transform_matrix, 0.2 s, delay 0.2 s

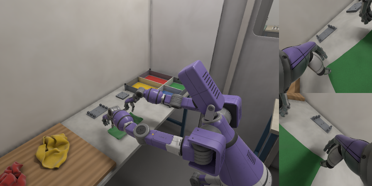R 775 -99 858, 0 0 -100, 99 14 0, 37, tips 15 21 124, 21 74 125, 4 72 126, -12 73 122. L 774 138 859, 0 0 -100, -99 16 0, 40, tips 15 -19 124, 21 -74 125, 4 -74 126, -12 -73 122. Base. Camera -26 795 1760, 52 -68 -52, -80 -60 -2
right matrix: -0.141 0.990 0.002 0.775 0.990 0.141 -0.001 -0.099 -0.001 0.002 -1.000 0.858; gripper: 0.037; thumb: 0.015 0.021 0.124; index: 0.021 0.074 0.125; middle: 0.004 0.072 0.126; ring: -0.012 0.073 0.122
left matrix: -0.160 -0.987 0.004 0.774 -0.987 0.160 0.000 0.138 0.000 -0.004 -1.000 0.859; gripper: 0.040; thumb: 0.015 -0.019 0.124; index: 0.021 -0.074 0.125; middle: 0.004 -0.074 0.126; ring: -0.012 -0.073 0.122
base: 0.000 0.000 0.000

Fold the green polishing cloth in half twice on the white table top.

right matrix: -0.140 0.990 0.001 0.774 0.990 0.140 -0.001 -0.099 -0.001 0.001 -1.000 0.868; gripper: 0.045; thumb: 0.015 0.017 0.124; index: 0.021 0.077 0.125; middle: 0.004 0.077 0.125; ring: -0.012 0.077 0.121
left matrix: -0.160 -0.987 0.002 0.773 -0.987 0.160 -0.001 0.138 0.000 -0.002 -1.000 0.869; gripper: 0.045; thumb: 0.015 -0.016 0.124; index: 0.021 -0.076 0.126; middle: 0.004 -0.077 0.126; ring: -0.013 -0.077 0.122
